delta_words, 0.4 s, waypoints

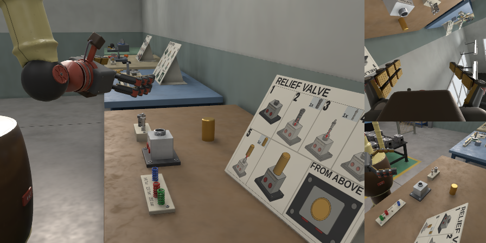R -137 119 891, 42 7 91, -84 -34 41, 132. Camera 1250, 0 27 96, 100 0 0

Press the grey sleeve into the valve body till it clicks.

R left 1 down 4 away 8 ccw 1
